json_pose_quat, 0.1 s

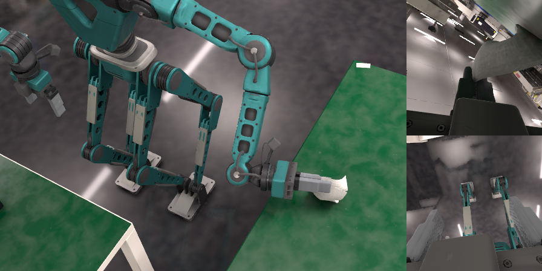R 346 28 907, 0 0 -100, 0 -100 0, 94. L 201 778 838, -32 95 -2, -86 -30 -43, 6. Camera 889 1021 1980, -47 -40 -79, -52 85 -12
{"right": {"position": [0.346, 0.028, 0.907], "rotation": [0.000, -1.000, 0.001, 0.000], "gripper": 0.094}, "left": {"position": [0.201, 0.778, 0.838], "rotation": [0.523, -0.656, 0.280, 0.466], "gripper": 0.006}}

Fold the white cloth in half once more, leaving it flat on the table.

{"left": {"position": [0.201, 0.778, 0.839], "rotation": [0.523, -0.656, 0.280, 0.467], "gripper": 0.000}}
